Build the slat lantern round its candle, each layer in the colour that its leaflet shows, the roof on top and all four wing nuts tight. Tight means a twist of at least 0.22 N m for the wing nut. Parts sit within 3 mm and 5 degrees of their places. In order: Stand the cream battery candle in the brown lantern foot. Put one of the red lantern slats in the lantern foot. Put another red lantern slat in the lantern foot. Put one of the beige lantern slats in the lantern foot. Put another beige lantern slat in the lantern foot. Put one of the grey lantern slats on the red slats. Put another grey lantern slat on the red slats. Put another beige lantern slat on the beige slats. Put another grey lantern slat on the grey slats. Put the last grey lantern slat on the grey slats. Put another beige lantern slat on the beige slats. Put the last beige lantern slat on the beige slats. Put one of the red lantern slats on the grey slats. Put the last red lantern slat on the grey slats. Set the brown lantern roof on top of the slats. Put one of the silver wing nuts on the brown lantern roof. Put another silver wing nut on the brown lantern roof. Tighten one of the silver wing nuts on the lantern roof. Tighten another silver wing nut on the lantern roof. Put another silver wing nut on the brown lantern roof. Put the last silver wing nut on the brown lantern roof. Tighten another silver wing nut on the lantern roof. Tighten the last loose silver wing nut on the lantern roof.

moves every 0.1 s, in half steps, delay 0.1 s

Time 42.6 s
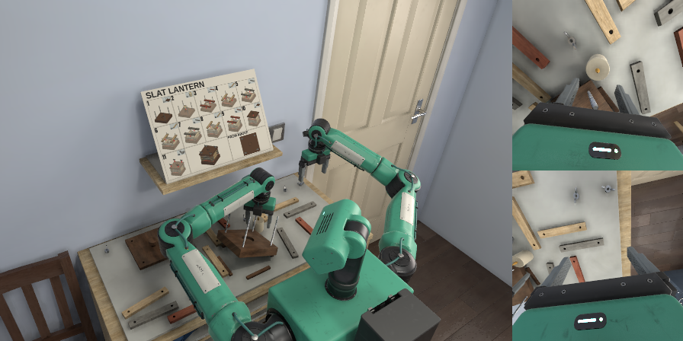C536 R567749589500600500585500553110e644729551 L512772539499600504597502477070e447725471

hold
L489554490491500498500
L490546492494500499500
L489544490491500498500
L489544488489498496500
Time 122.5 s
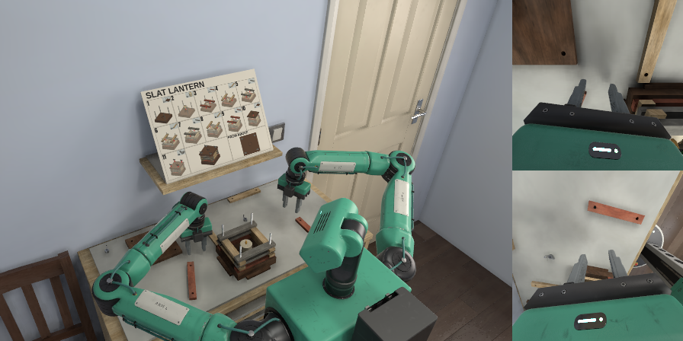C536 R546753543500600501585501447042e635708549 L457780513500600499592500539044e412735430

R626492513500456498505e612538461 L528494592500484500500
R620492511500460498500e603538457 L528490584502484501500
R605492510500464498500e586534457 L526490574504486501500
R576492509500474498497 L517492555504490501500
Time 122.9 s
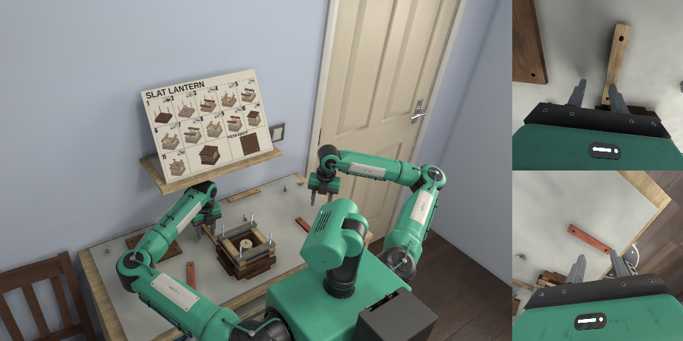C536 R573752546500600500597501477047e661716540 L464779533501600499587500550044e423735448

R545494506500486498500 L508498535502494501500
R517494502 L501498514
L500498502
R499498496
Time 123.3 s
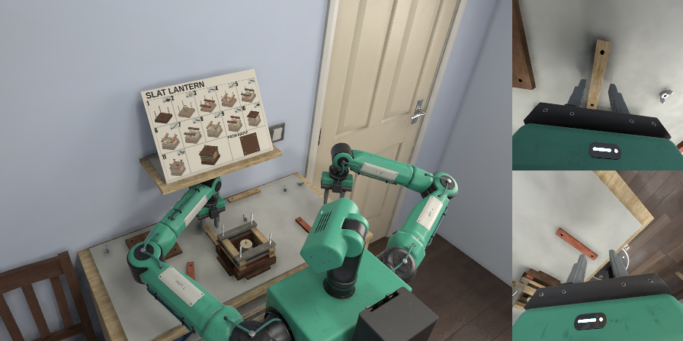C536 R581751548500600500599500486044e670720535 L466779540500600499585500553044e428734456

hold
hold
hold
hold
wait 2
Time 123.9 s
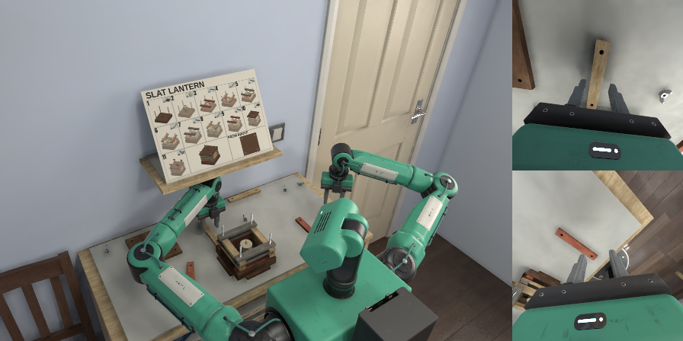C536 R581751548500600500599500486044e670720535 L466779540500600500585500553044e428734456

R497498497 L497498497
R495498495 L495498495
hold
hold
L499498496
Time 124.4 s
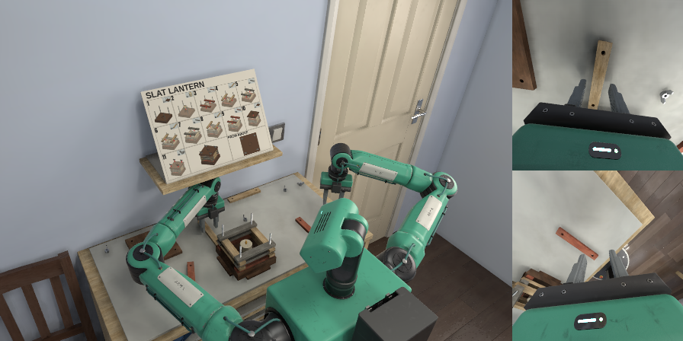C536 R581751548500600500599500486044e670720535 L465779540500600500585500553044e428734455

hold
L499502496
L501512496
L501520498500498500500
L501524498
L501522498
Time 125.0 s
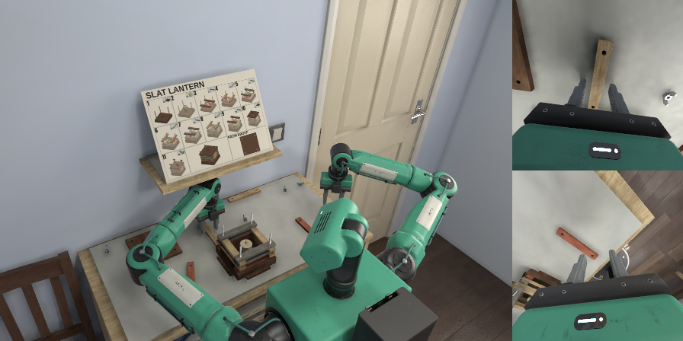C536 R581751548500600500599500486044e670720535 L466782540500600500584500554044e428736455

L500512498
L500502498
hold
L500498498500500500460
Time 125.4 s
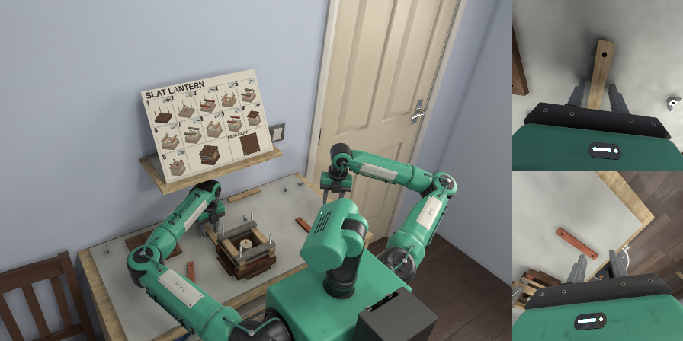C536 R581751548500600500599500486044e670720535 L466785540500600500584500554044e428737455

L500498498500500500460
L499500496500500500460
hold
R499496496
hold
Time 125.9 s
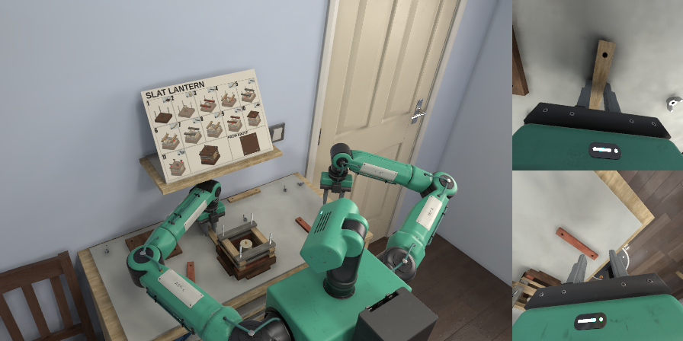C536 R581751548500600500599500486044e670720535 L466785540500600500584500554023e428737455

hold
R498500499 L500496498
R485506506502504501500 L501484496
R469514518502508501500 L499472494e500482498
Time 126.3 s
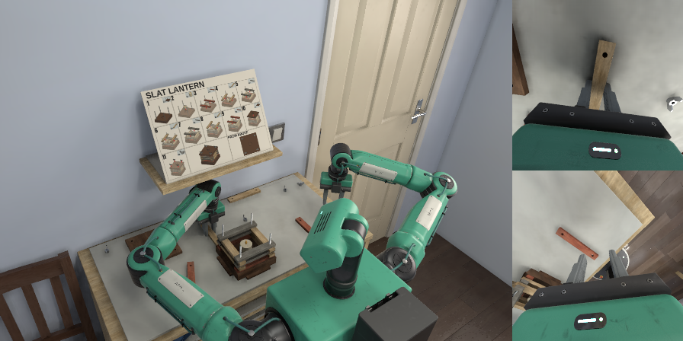C536 R580751548500600500599500486044e669720535 L466784540500600499584500554023e428737455

R449532535502516500500 L487472489502504500500
R429552548500524500492 L473480480504506501500
R419566556498528500500e426496542 L461490458507508502500
R416570561498530500474 L462498435509512504500
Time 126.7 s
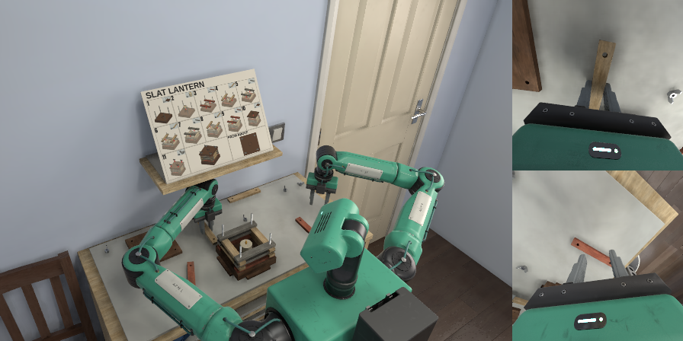C536 R568760557500600500596500472036e660720541 L462780537499600502586500551023e425734452

R412566562502532501500 L478500417511508504500
R408562561502532501489 L499496408511504502500
R409550559502530501500 L516480412506500501500
R413538556502528501495 L528464419501498498500e478484452
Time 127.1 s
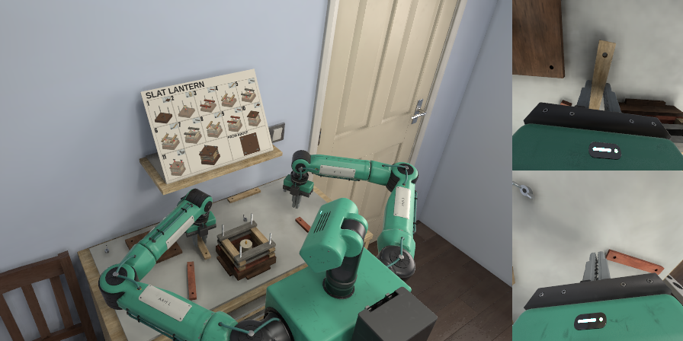C536 R548775571500600499587499450003e642721550 L458779519497599510589498546023e415735435

R411530556500528502500 L537444432497498497500
R405524558500530502500e389508518 L546428442495496497500
R397512558508530508500e394502511 L555414456491494498500
R398498553520528514500e414496502 L564404468489494496500
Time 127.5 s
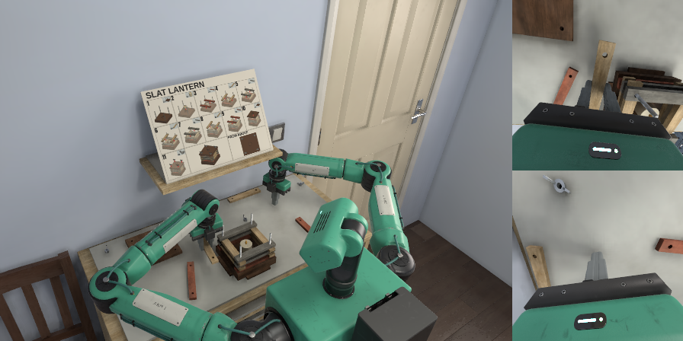C536 R531781582500600499575499434000e620723555 L466769506498600510588497548023e411730428

R412486546529522520500 L572404483489494496500e533420542
R424476537535518525500 L575416495489494498500e540414546
R432476535535518527500 L570440502494496499500
R435484536533516525500 L554470503496498499500
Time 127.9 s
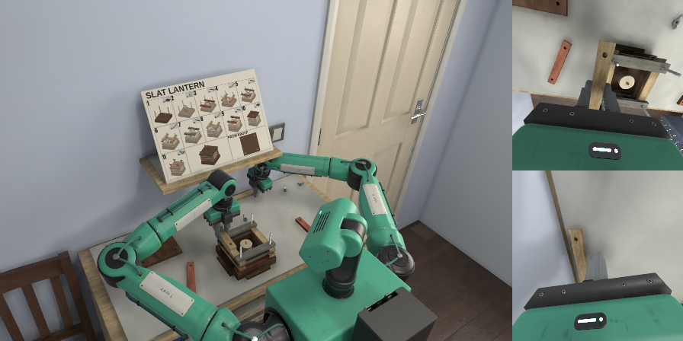C536 R509779594486597521559525424000e606721556 L482748502499600501585500553023e418714435

R444492532523514519500 L529496501
R460498522513510513500 L510512500500500498500
R480498509 L503512497
R496496501503502503500
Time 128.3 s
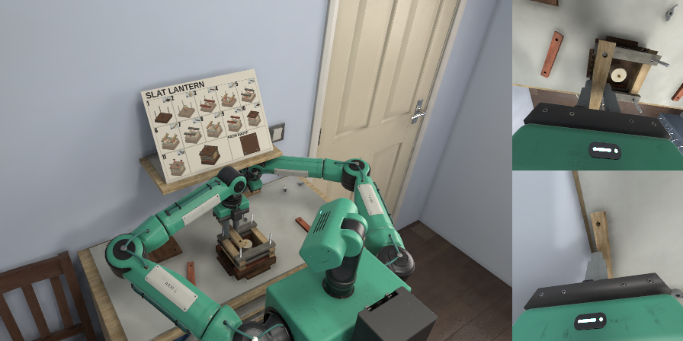C536 R498778600478590536548543424000e601722555 L488748502500600500585500553023e421712441

hold
R502496500
hold
hold
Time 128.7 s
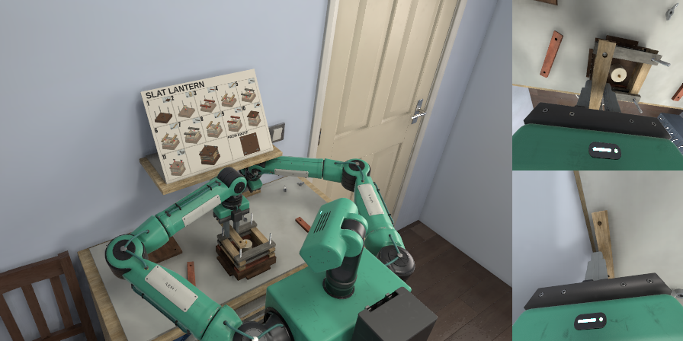C536 R498778600477590537548544424000e601722555 L488748502500600500585500553023e421712441

hold
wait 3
R504498499 L502498500
hold
hold
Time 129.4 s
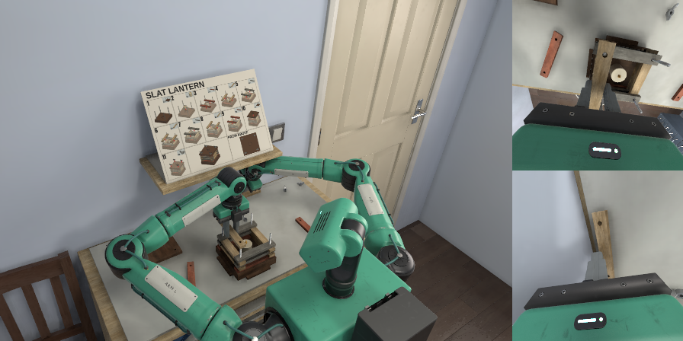C536 R498778600477590537548544424000e601722555 L488748502500600500585500553023e421712441

hold
L501502498
L501508498
L501510498
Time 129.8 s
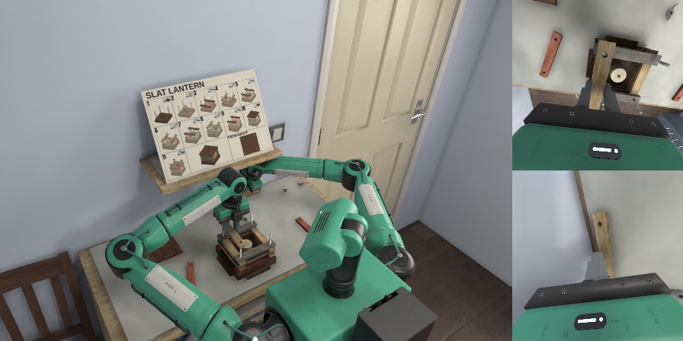C536 R498778601477590537548544424000e601722555 L488748503500600500585500553023e421712441

L501510496
L501510496
L500508498
hold
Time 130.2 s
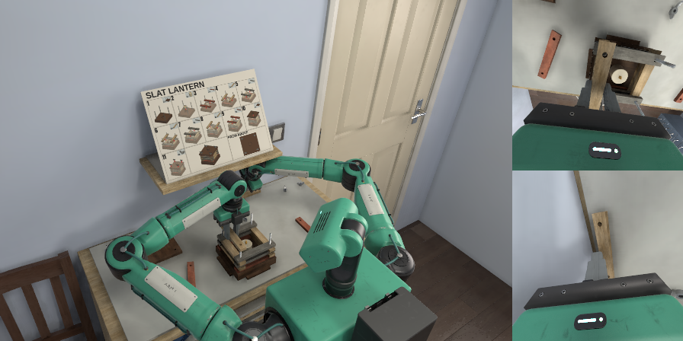C536 R498778601477590537548544424000e601722555 L488751502500600500585500553023e421714441

hold
hold
R499504496 L501510498
R497512495 L501524498
R495516495 L500538498
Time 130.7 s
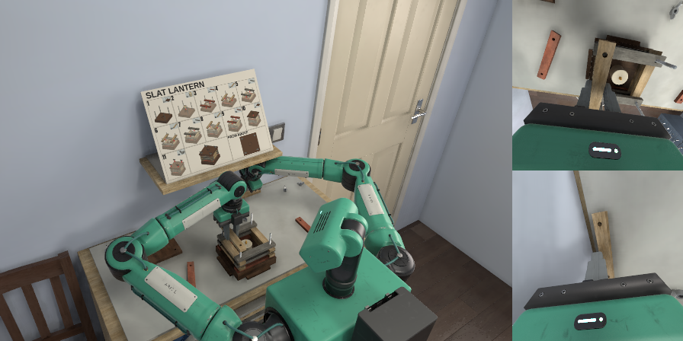C536 R498778600477590537548544424000e601722555 L488752502500600500585500553023e421715441

R497514495 L500546498
R507508494 L501538498
R517506492 L501522498
R527506494 L500510500
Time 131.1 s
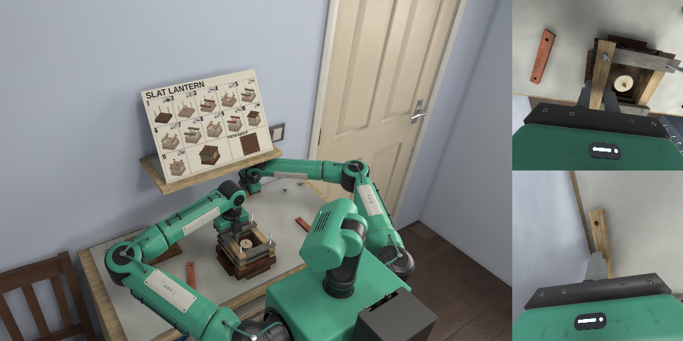C536 R498781600477590538548544424000e601723556 L488761502500600500585500553023e420719441

R531506493 L500502500500500500514
R529506493 L502498500500502500510
R523504494
R514496497
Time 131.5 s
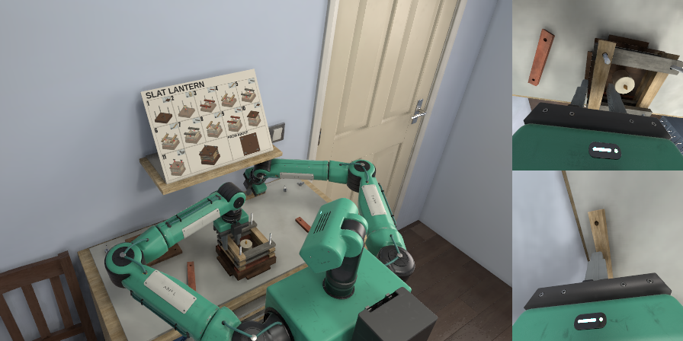C536 R503781598476590538547544424000e606723556 L488762502500600500585500553036e419720441

R506490499497500497500
R501488498488500493500
R501490496481500488500
R501494496475500483500
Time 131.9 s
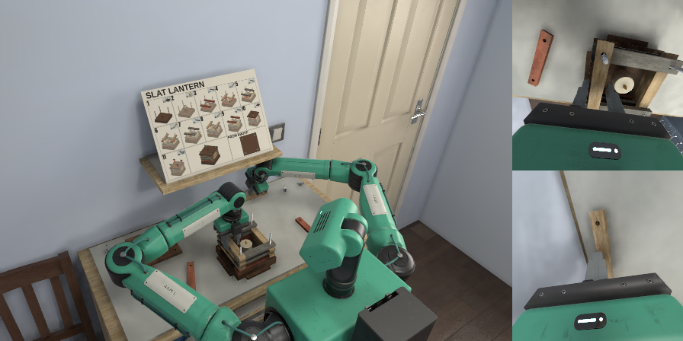C536 R505780598479592534549540422000e606722556 L488762503500600500585500552033e419720441

R501498496471500482540 L500500498
R502498493471500482540
R502498491471500482540
R502498493476500485523
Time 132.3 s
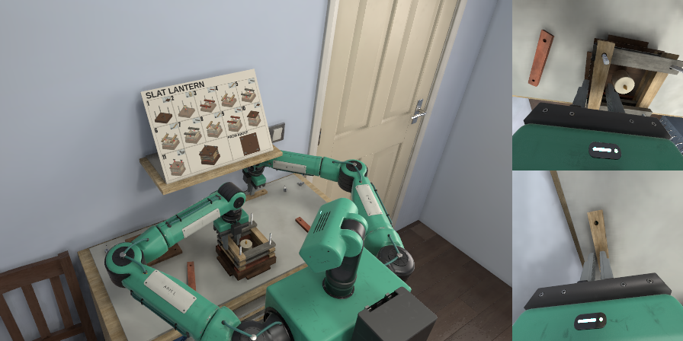C536 R505779598490598516552519417010e597723555 L488763503500600500585500552033e419720441

R501498496483500488500
hold
R501498496498500499500
hold
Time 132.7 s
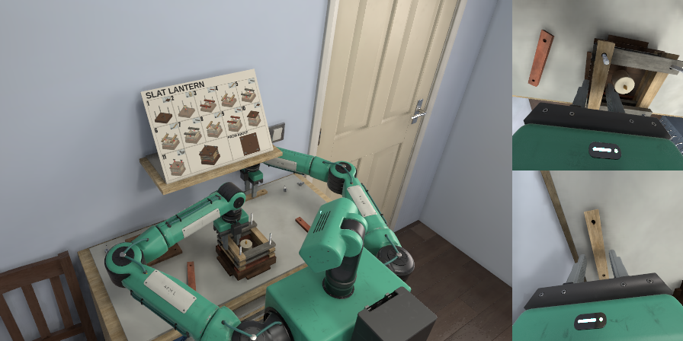C536 R505779597500600500553500415044e588724554 L488763503500600500585500552033e419720441

hold
hold
R501508498
R505518495
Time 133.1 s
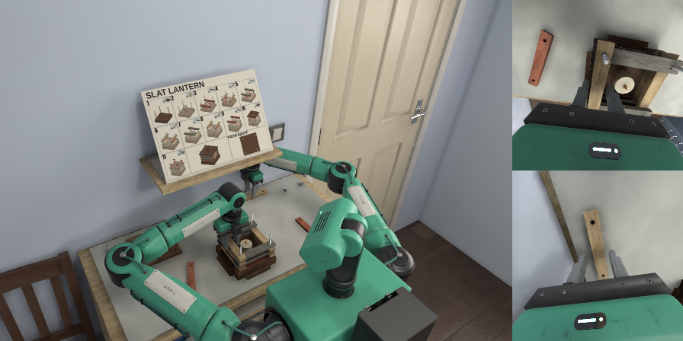C536 R505779597500600499553499415044e588724554 L488763503500600500585500552033e419720441

R505524495
R503520495
R501512496 L501498498
hold
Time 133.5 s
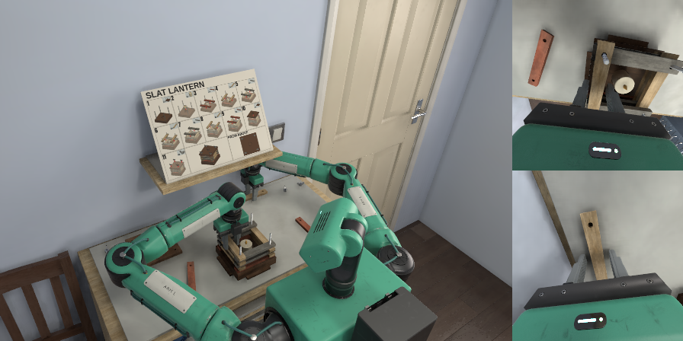C536 R506784596500600500553500415044e589726554 L488763503500600500585500552033e419720441

R501498498
R501498498500500500460
R501498498500500500460
R501498498500500500471
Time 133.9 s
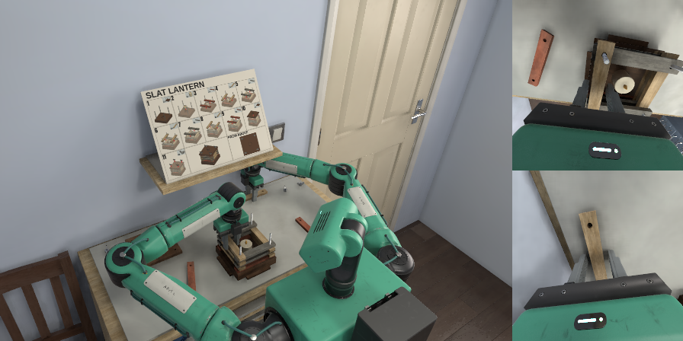C536 R506785596500600500553500415029e589726554 L488762502500600500585500552033e419720441

hold
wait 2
R503488495502498500500 L500484498
R505478486502494500500 L497470495
R517478467500484500500 L482470484500506500500
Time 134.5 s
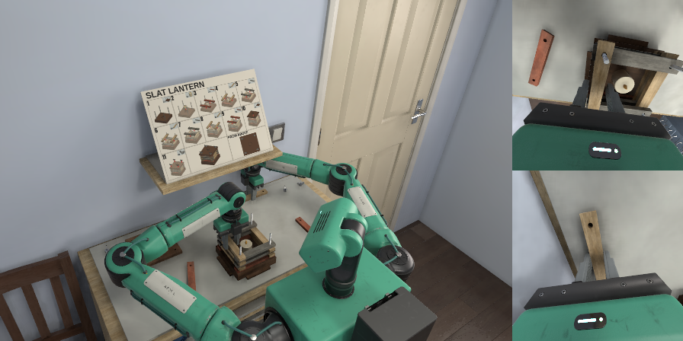C536 R506784596500600500553500415023e590726554 L488761503500600500585500552033e419720441

R530486444498472500500 L462480470500512500506e478496458
R540494425498460500500 L440498457502518500500e466510436
R544498409500454500500 L424516448500524500505e458526420
R544500401500452500500 L412538441500530500500e457540405
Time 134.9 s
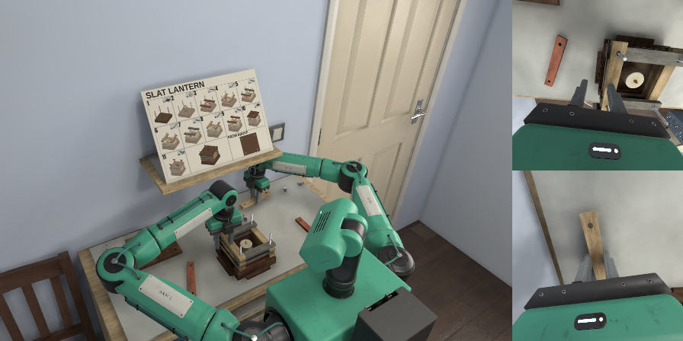C536 R512781585500600500569500428023e600724556 L480758497501600500589499545039e415719432

R541500398500450500500e553494500 L408558440500532500500e459550399
R535494395500448500500e541492499 L420568447500528502500e470548410
R528488393500446500500e533494498 L436568458499522502500
R525478397500444500500e520490497 L463556474499512502500
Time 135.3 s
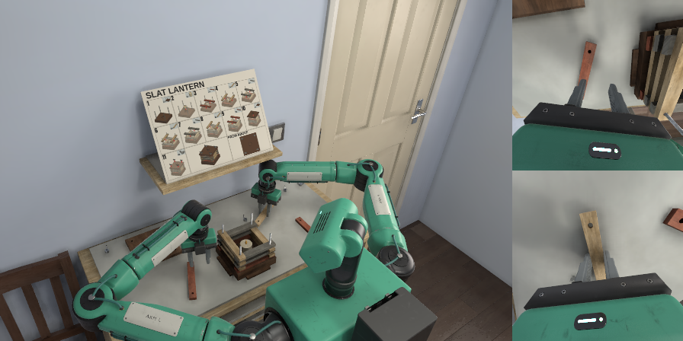C536 R520781563499600502591501459023e614722556 L460769485501600501597499523044e406729410

R521464407500444500500 L489540490500504500500
R514446412498446499500 L501520498500502500500
R509432416497446497500
R502418421497444497500
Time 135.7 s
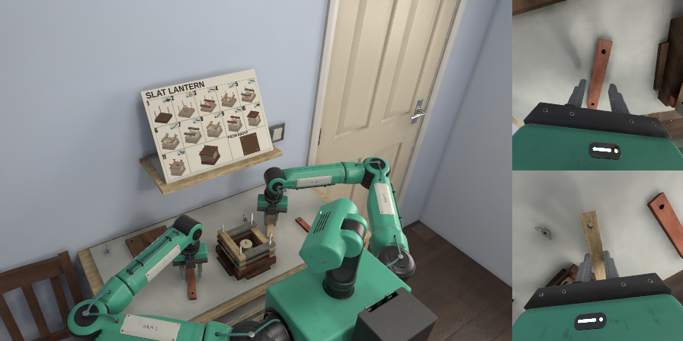C536 R524774542499600502600501500023e617718555 L455779481501600500598499517044e405734404

R493406430495446497500
R476406432495452497500e448450488
R458414438498460499500
R455436449500472500500
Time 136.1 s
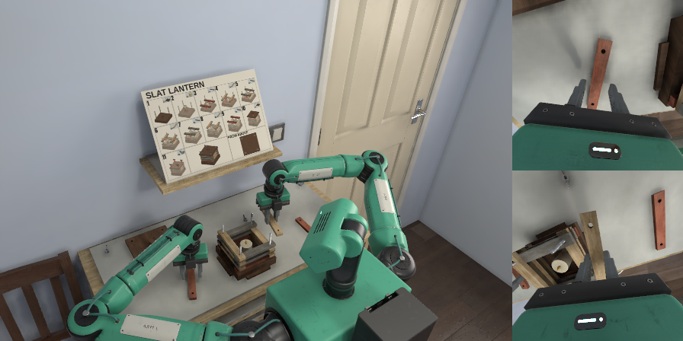C536 R522755527500600499592500539023e610709553 L456779481500600500598500517044e405734404

R461464464502482501500
R477492481
R492510492500496502500
hold
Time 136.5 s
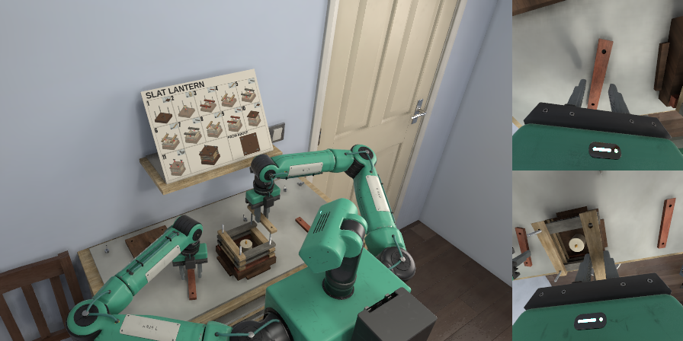C536 R513746518501600500585499553023e599704551 L455779481500600500598500517044e405733404

hold
R502500500
R502500500
hold
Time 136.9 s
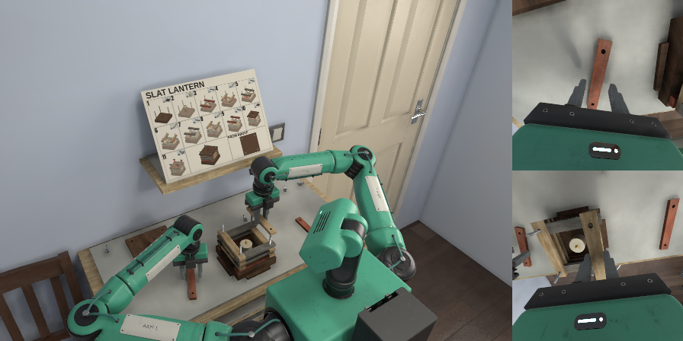C536 R513748518500600500585500553023e599705551 L455779481500600500598500517044e405733404

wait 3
R504500499
L504498501
hold
L502498500
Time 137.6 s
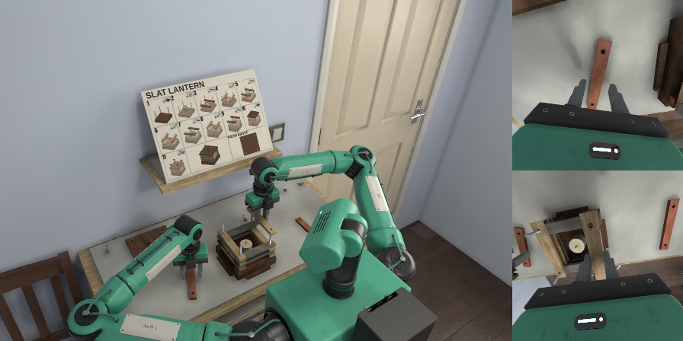C536 R513748518500600500585500553023e599705551 L456779482500600500598500517044e405733404

R502498500
hold
R504502499
R503508497
R501512498
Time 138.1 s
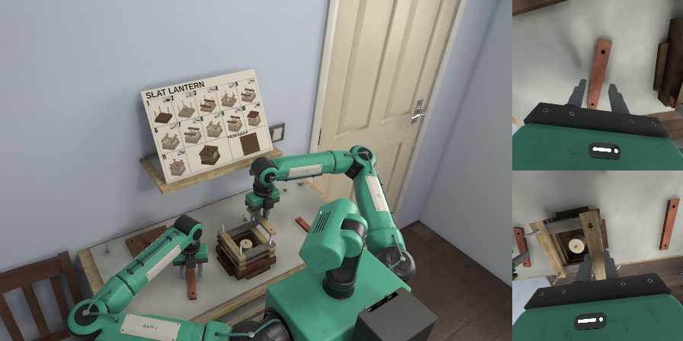C536 R513748518500600500585500553023e599705551 L456779482500600500598500517044e405733404

R502512500
R502508500
R502506500
hold
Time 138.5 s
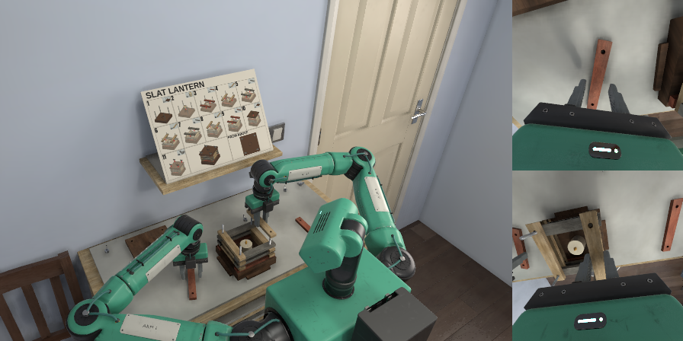C536 R513751518500600500585500553023e599707552 L456779482500600500598500517044e405733404

R501500498
hold
hold
hold
R504510499 L502510500
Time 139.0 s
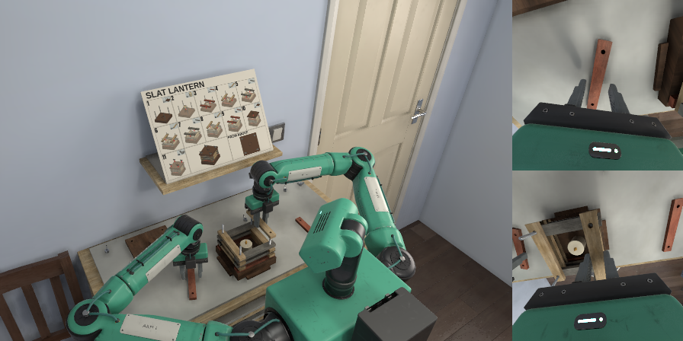C536 R513751518500600500585500553023e599707552 L456779482500600500598500517044e405733404

R504524499 L502522500
R504538501 L501526498
R502544501e501520506 L501522498500500500460
R502536500 L504512499500500500460
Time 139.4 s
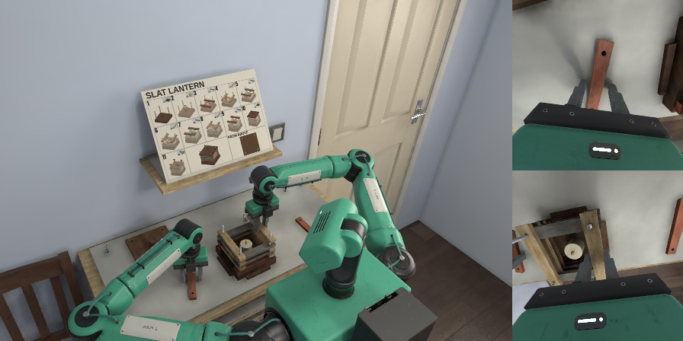C536 R513758519500600500585500553023e599710553 L455784482501600500598499517044e405735404

R502522500 L504502499500500500464
hold
R502502500500500500515
R502500500500500500510
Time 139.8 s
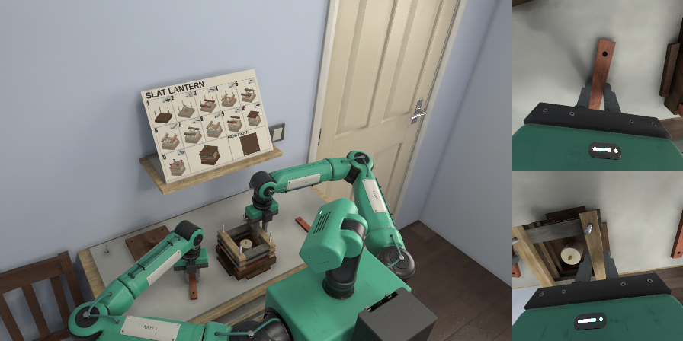C536 R513762519500600500585500553023e599712553 L456785482501600500598499517023e405736404

hold
hold
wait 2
R501492498 L500482500500502502500
R502484500 L502460501500504502500
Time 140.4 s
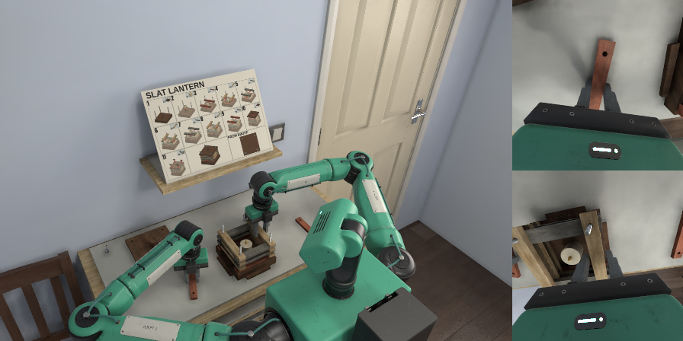C536 R513763519500600500585500553033e599712553 L456785482501600500598499517023e405736404

R506478501 L514428509500514500500
R511476504 L529402520500528500500e507454539
R523480511 L542390529500542500500e516444560
R537488518500500500504 L550390535500552500500
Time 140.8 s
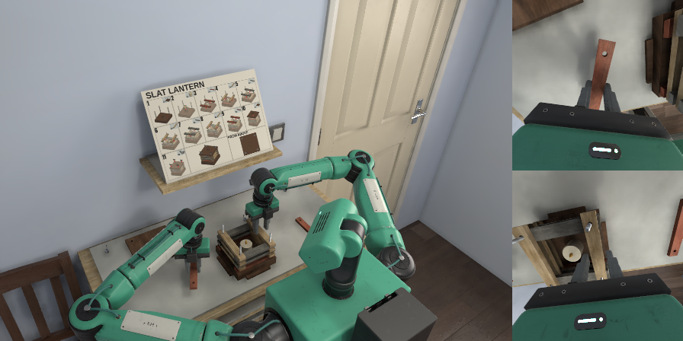C536 R514759519500600500585500553033e600710553 L458770484500600500600500506023e406730409

R551494525 L558400546502558500500e530438573
R563500530 L565414558502560500500e539430579
R577512539 L574436571502564501500e551438593
R587524547500500500507 L579460582500564502500e558448597
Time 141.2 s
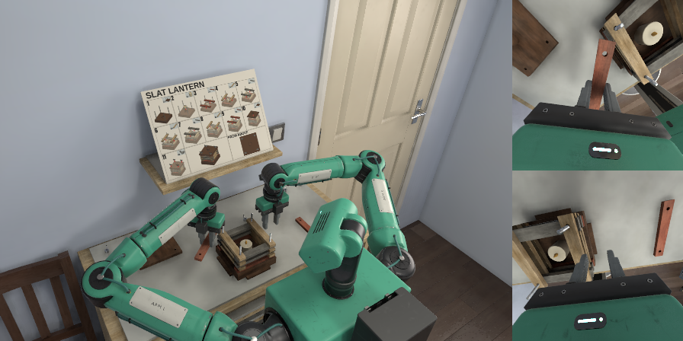C536 R524757525500600500585500553037e612712554 L470749494501600500593499463023e412716425

R592536550 L580482592500562502500e565468602
R595544551 L574496593500558502500e567492601
R588546549 L556504579500546500500e556506581
R580542543 L536510557500532500500
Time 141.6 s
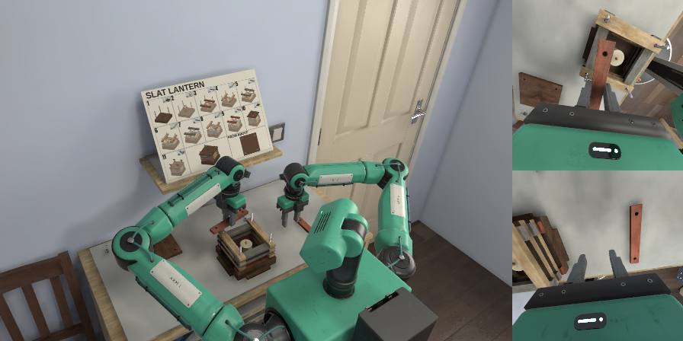C536 R544765536500600500585500553044e635719552 L487743514500600499566500424023e427708447

R568538533 L516518531502518500500
R554532526 L502520510
R537530518e539516484 L498514500
R523526511e524510490
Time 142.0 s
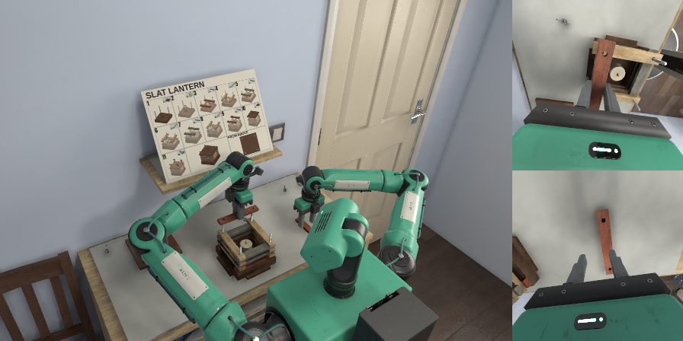C536 R560774544500600500585500553044e652726547 L493747523500600499553500415023e432710455

R512522505e509504496 L500500498500500500500
R504514499e500504500
R500504498
hold
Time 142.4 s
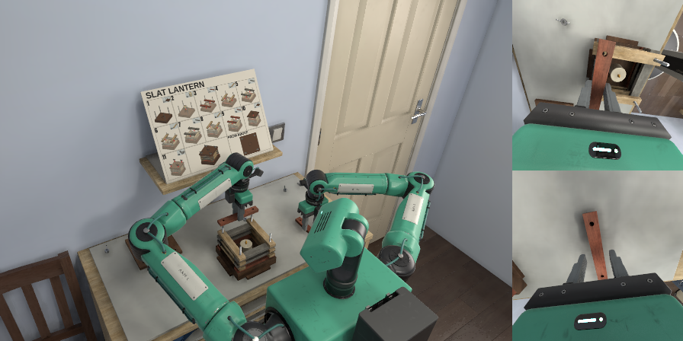C536 R563779546500600500585500553044e656728545 L493748523500600499553500415023e432711455

hold
R499498496
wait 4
L499498496
R497498497 L497498495
hold
